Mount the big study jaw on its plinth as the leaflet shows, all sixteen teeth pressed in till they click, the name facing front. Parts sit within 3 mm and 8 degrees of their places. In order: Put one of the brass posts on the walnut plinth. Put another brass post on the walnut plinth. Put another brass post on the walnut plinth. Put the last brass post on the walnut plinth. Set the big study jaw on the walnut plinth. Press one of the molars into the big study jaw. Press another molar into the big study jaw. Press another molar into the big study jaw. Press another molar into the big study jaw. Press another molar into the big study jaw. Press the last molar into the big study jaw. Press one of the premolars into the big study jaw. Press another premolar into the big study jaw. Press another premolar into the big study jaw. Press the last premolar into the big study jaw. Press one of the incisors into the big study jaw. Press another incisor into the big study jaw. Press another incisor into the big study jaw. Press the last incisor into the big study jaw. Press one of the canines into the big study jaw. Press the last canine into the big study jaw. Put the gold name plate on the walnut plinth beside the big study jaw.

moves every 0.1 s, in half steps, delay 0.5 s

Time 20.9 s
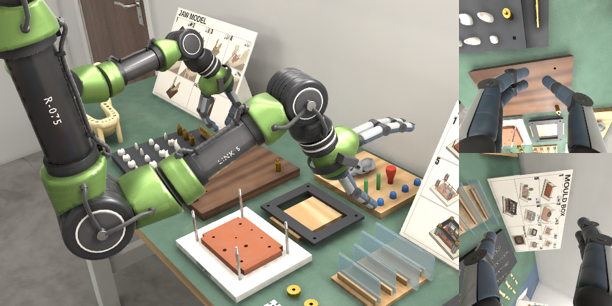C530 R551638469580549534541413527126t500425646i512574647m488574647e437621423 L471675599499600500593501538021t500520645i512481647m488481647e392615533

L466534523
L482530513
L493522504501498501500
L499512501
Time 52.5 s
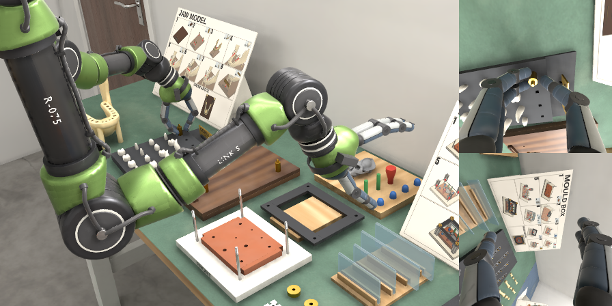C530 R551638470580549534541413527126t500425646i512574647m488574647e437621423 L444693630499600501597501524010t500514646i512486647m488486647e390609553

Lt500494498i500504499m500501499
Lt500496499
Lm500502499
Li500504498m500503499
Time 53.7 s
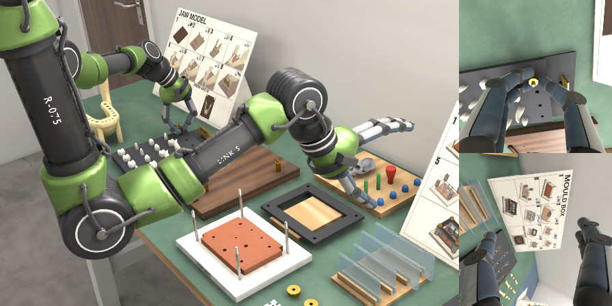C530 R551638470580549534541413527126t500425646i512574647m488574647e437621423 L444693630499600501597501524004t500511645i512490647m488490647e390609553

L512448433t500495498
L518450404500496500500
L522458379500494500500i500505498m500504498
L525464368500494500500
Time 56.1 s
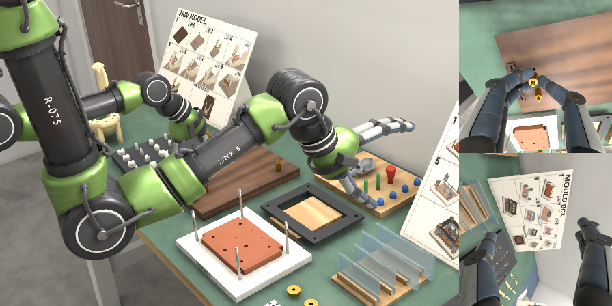C530 R551638469580549534541413527126t500425646i512574647m488574647e437621423 L458686562499600501594500534003t500510645i512489647m488491646e368621511

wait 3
L499502501
L497506503499500501500
L499510504
L499512501
L499512501
L499510499
L497508500
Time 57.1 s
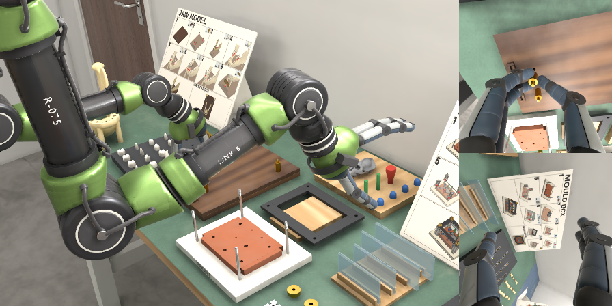C530 R551638469580549534541413527126t500425646i512574647m488574647e437621423 L458687562499600501594500534003t500510645i512489647m488491646e368621511

L499508499
L499508499
L499508499
L499508499
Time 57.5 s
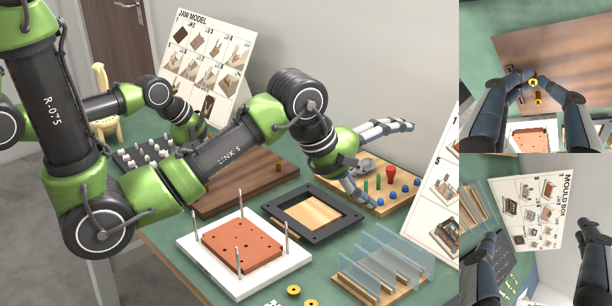C530 R551639469580549534541413527126t500425646i512574647m488574647e437621423 L458689563499600500594501534003t500510645i512489647m488491646e369621511

L499506499
L497506500
L497504500
L497504500
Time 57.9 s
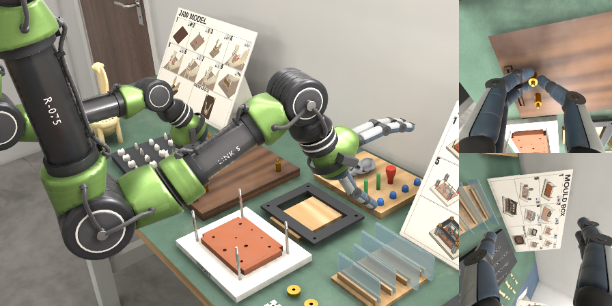C530 R551638469580549534541413527126t500425646i512574647m488574647e437621423 L458690563499600500594501534003t500510645i512489647m488491646e369621511

hold
hold
Lt500497499m500502500
Lt500499500i500501500m500501500
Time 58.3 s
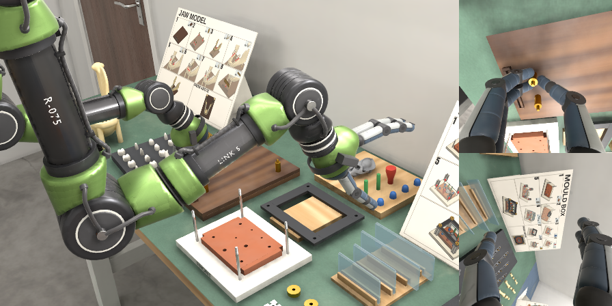C530 R551638469580549534541413527126t500425646i512574647m488574647e437621423 L458692563499600500594501534003t500510645i512489647m488491646e369621512

Lt500501500i500499500m500499500
Lt500502500i500498500m500498500
Lt500504500i500496500m500496500
Lt500504500i500495500m500495500
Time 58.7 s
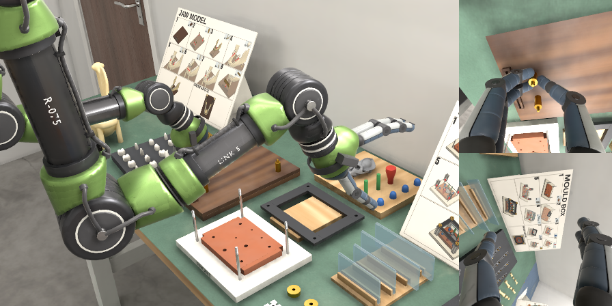C530 R551638469580549534541413527126t500425646i512574647m488574647e437621423 L458692563499600500594501534003t500510645i512490647m488491646e369621512

L499500499t500507500i500492500m500492500
Li500495500
Lm500496500
hold
hold
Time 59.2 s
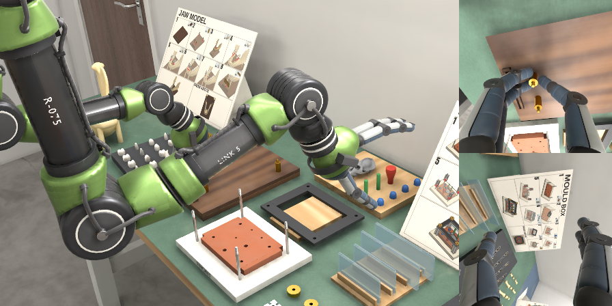C530 R551639469580549534541413527126t500425646i512574647m488574647e437621423 L458692563499600500594501534009t500513646i512487647m488488647e369621512

hold
L497498500
L497496500
L497494500
L499484499
L497470500
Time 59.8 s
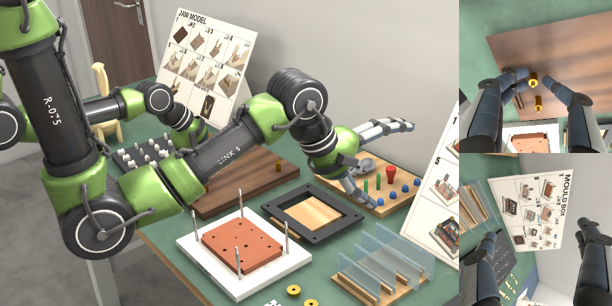C530 R551638469580549534541413527126t500425646i512574647m488574647e437621423 L458692562499600500594501534021t500519646i512481647m488481647e369621512

L492456506
L482448516
L462440536501498501500
L443436559506496503500
L421436582510492504500
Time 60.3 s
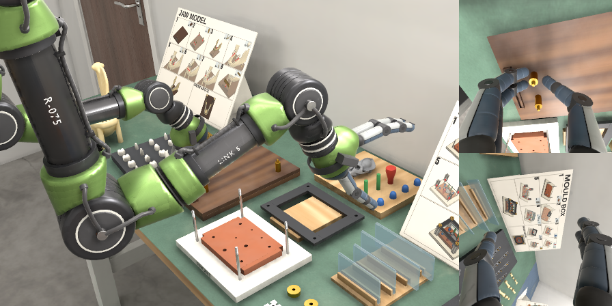C530 R551638469580549534541413527126t500425646i512574647m488574647e437621423 L458691563499600500594501534021t500519646i512481647m488481647e369621511

L404442599511492505500
L393446611514490505500
L389452618516490507500
L386458621517488508500
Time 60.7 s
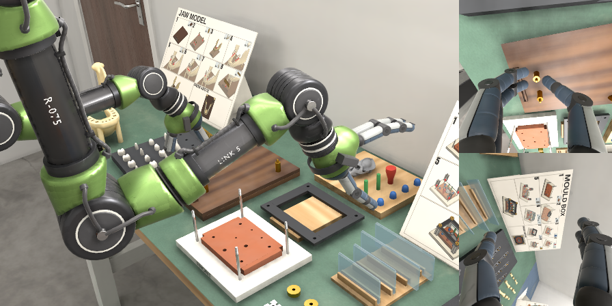C530 R551638469580549534541413527126t500425646i512574647m488574647e437621423 L454682566499600501594501534021t500519646i512481647m488481647e368621510

L386464624517488508500
L386466626517490508500
L383470626517490508500
L380476626519490510500
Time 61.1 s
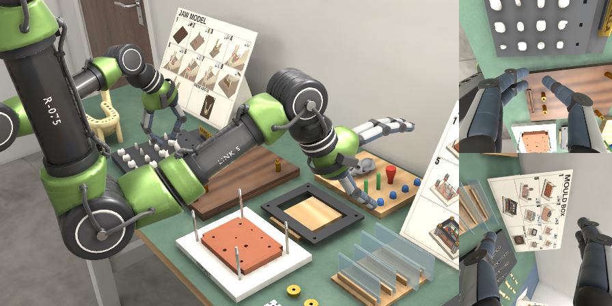C530 R551638469580549534541413527126t500425646i512574647m488574647e437621423 L438672583496600507592501539021t500519646i512481647m488481647e366621508

L380480624519488510500
L385488619516488510500
L394492612514490508500
L407500602513492507500
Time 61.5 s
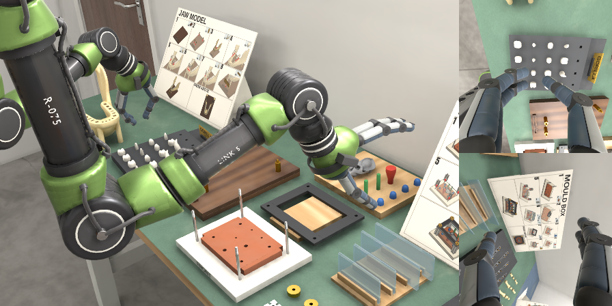C530 R551638469580549534541413527126t500425646i512574647m488574647e437621423 L420666604492598516590500544021t500519646i512481647m488481647e368621510

L417504592511494508500
L429512579509494506500
L440518565507496504500
L457524545
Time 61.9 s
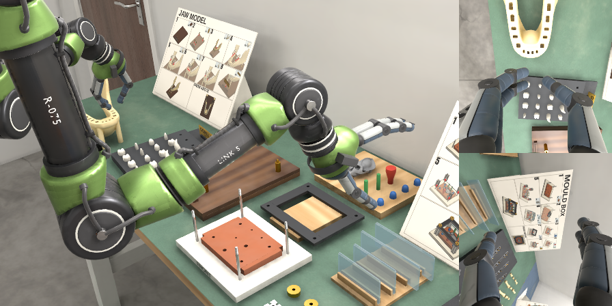C530 R551638469580549534541413527126t500425646i512574647m488574647e437621423 L398663626486596524586500551021t500519646i512481647m488481647e371620521

L472528529
L483526514
L493522504
L497514500
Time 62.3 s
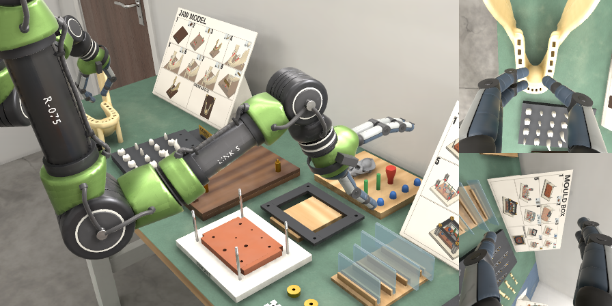C530 R551638470580549534541413527126t500425646i512574647m488574647e437621423 L387665639482594528585500553021t500519646i512481647m488481647e371619528

hold
hold
hold
Lt500501500
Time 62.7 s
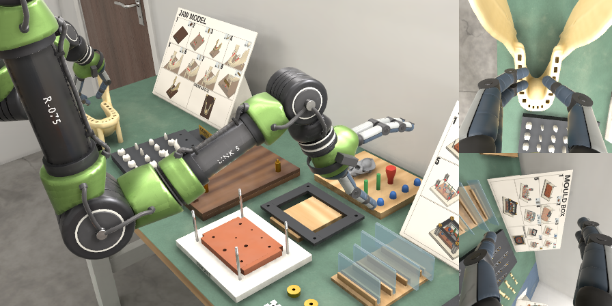C530 R551638470580549534541413527126t500425646i512574647m488574647e437621423 L382670645481594529584500554021t500519646i512481647m488481647e370618533

Lt500513503i500488502m500487503
Lt500538503i500464502m500461503
Lt500565492i500441495m500434492
Lt500563484i500434484m500433482
Lt500547480i500454484m500455483
Lt500527483i500469483m500473484
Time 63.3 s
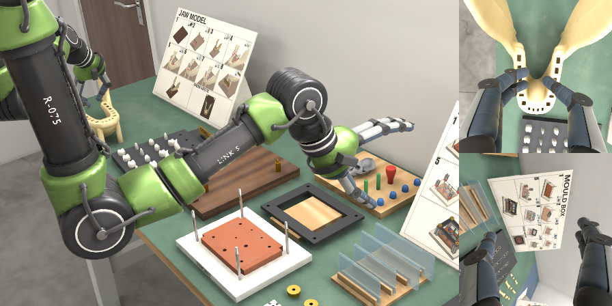C530 R551638470580549534541413527126t500425646i512574647m488574647e437621423 L382671645481594530584500554022t500520646i512481647m488481647e370618533

Li500485489
hold
L499500499t500495503i500503501m500503501
L497510503500498500500i500506504m500505503
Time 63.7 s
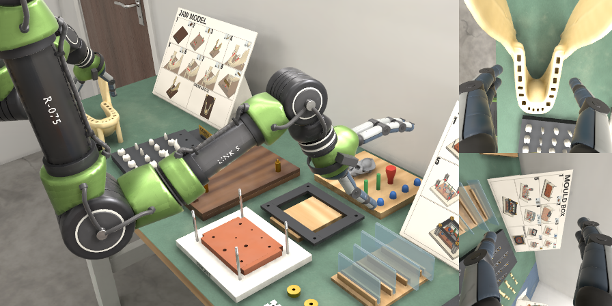C530 R551638470580549534541413527126t500425646i512574647m488574647e437621423 L382671645481594530584500554126t500576643i512429646m488424645e370618533

L496522510500496500500t500494504i500506504
L493540518t500495503i500505502m500505502
L492554526500496500500t500497502m500505502
L491562527t500499501i500499500m500499500
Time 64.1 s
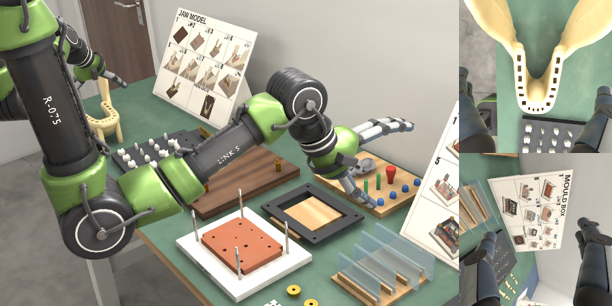C530 R551638470580549534541413527126t500425646i512574647m488574647e437621423 L382671645481594530584500554126t500602627i512400630m488398629e370618533

L488560524t500499501i500500501m500502501
L488552521i500500501
L488542516i500502500
L492530511i500501500
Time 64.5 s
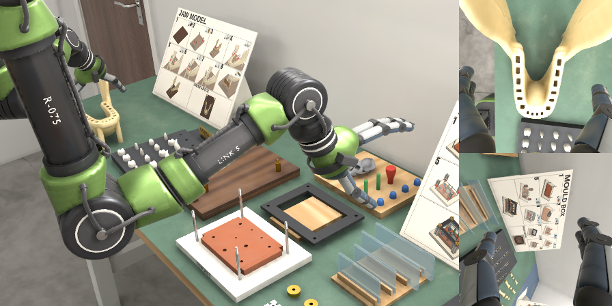C530 R551638469580549534541413527126t500425646i512574647m488574647e437621423 L381674646480594529584500555126t500595632i512407634m488404633e370618535

L493520507
hold
hold
hold
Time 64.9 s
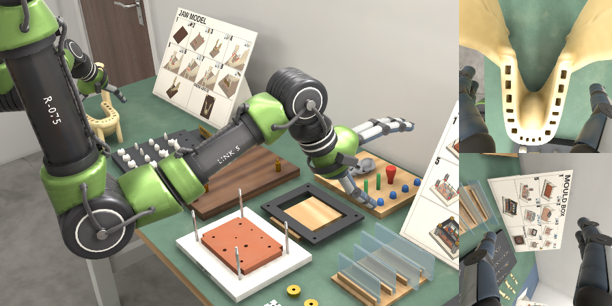C530 R551638470580549534541413527126t500425646i512574647m488574647e437621423 L380685651480594528583501556126t500593633i512407635m488407634e370616541

hold
Lt500494504i500505504m500505504
hold
Lt500495504i500505504
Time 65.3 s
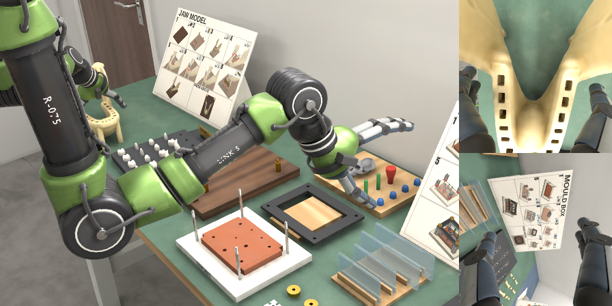C530 R551638470580549534541413527126t500425646i512574647m488574647e437621423 L378689653480594529583500556126t500593634i512408635m488408635e370615544

L500498497500498500500t500496503i500506504m500505504
Lt500496503i500506504m500505504
Lt500495504i500506504m500505504
Lt500495503i500505503m500506504
L497498497t500494503i500505503m500507504
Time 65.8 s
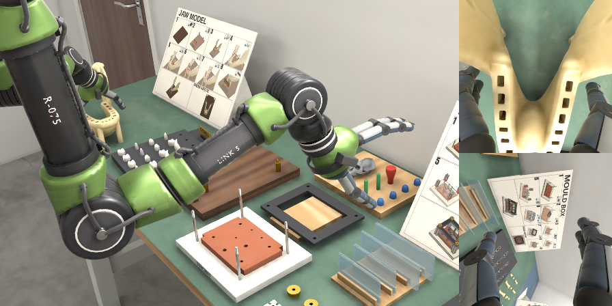C530 R551638470580549534541413527126t500425646i512574647m488574647e437621423 L378689653480594529583500556126t500588637i512412638m488413638e370615544

Lt500493504i500505503m500508504
Lt500495503i500505503m500507503
Li500505503m500507502
Lt500495501i500506502
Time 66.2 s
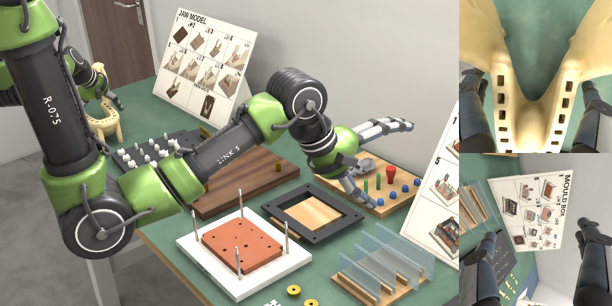C530 R551638470580549534541413527126t500425646i512574647m488574647e437621423 L378689653480594529582500557126t500584641i512418642m488417642e370615544

Lt500495501i500506501m500506500
Lt500495500i500505500m500505500
Lt500495500i500499500m500505500
Lt500500501i500499500m500505500
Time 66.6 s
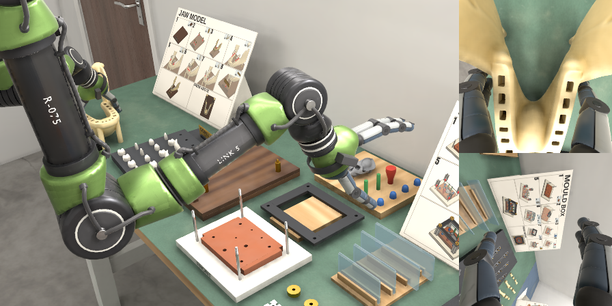C530 R551638470580549534541413527126t500425646i512574647m488574647e437621423 L378689653480594529582500557126t500577645i512423645m488425646e370615544

Lt500501501m500505500
Lt500494502i500505502m500503501
Lt500481504i500513504m500510503
Lt500470504i500521505m500518504
Lt500470503i500524505m500523503
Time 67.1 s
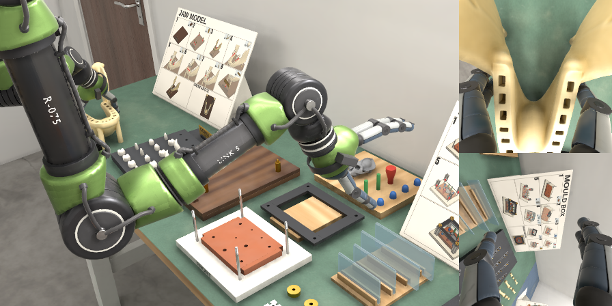C530 R551638470580549534541413527126t500425646i512574647m488574647e437621423 L378689653480594529582500557123t500571645i512427646m488434647e370615544

Lt500473503i500525505m500524503
Li500526505m500525503
L500494497
L501486499t500474503
